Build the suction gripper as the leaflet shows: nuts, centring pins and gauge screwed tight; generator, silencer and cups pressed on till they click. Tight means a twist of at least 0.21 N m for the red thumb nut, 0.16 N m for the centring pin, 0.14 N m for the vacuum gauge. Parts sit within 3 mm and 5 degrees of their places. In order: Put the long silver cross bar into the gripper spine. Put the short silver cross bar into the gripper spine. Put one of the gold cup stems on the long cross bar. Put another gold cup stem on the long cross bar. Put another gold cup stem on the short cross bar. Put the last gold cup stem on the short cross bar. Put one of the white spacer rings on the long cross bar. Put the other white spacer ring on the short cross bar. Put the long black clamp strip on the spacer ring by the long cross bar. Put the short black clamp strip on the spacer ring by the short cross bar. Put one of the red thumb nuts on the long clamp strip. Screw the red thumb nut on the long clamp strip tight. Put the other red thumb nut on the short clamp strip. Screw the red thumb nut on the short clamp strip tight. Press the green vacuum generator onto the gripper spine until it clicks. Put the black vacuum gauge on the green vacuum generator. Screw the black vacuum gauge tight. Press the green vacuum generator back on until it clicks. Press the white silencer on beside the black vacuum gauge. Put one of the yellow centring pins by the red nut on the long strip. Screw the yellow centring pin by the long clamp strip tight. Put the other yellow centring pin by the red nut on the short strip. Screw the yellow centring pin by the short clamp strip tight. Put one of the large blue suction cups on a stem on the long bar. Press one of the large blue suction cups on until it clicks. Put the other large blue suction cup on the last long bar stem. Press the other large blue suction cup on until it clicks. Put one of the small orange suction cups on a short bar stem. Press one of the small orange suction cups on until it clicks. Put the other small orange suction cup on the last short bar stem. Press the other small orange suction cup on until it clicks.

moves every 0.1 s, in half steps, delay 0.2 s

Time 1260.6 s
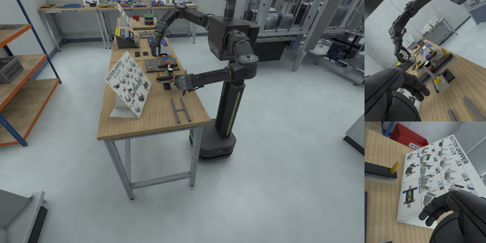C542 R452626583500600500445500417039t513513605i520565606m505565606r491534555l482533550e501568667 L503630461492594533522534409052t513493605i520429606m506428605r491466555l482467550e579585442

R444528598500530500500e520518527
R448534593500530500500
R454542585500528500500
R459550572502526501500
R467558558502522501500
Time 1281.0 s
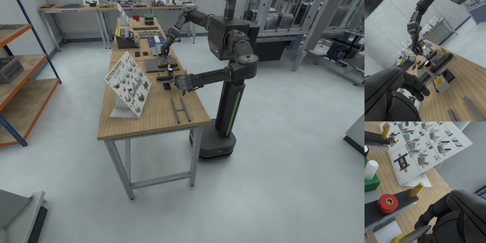C542 R469639601499600496418497442000t507534604i519547606m505537562r491535556l482534551e517577684 L502630461493594533522534409052t513493605i520429606m506428605r491466555l482467550e579585442

Ri497491496m500501501
Rt508506497
hold
Rt504495501i499502500
Rt503492501i499506500
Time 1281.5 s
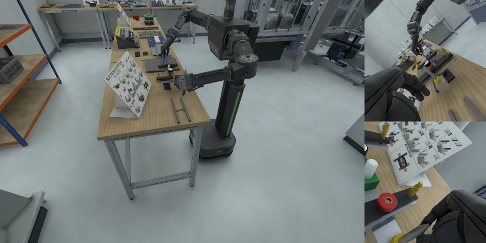C542 R469640601499600497418498442000t510534603i514546605m505537563r491535556l482534551e517577684 L502630462493594533522534409052t513493605i520429606m506428605r491466555l482467550e579585442

Rt503491501i499507500
Rt499494500i502504500
Rt494498500i506501500
Rt490503500i509497500
Rt490505500i509495500
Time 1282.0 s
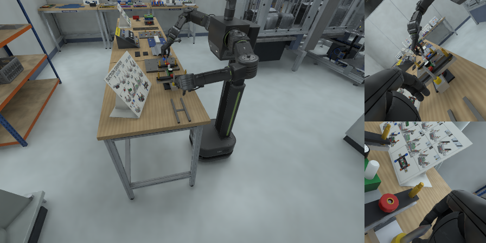C542 R469639601499600497418498442008t511525604i515553605m505538563r491535556l482534551e517577684 L503630461492594533522534409052t513493605i520429606m506428605r491466555l482467550e579585442

Rt495507500i505494500
Rt502508500i499492499
Rt508510499i495490497
Rt509509499i494489497
Rt508504500i496492498
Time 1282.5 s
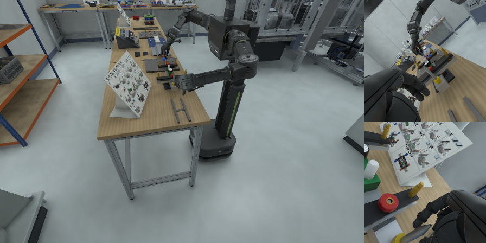C542 R469639601499600496418497442000t505534604i522546605m505538563r491535556l482534551e517577684 L503630461493594533522534409052t513493605i520429606m506428605r491466555l482467550e579585442

Rt507503499i497493497
Rt508504499i497493497
Rt508505498i496492496
hold
Rt508506497i497491496
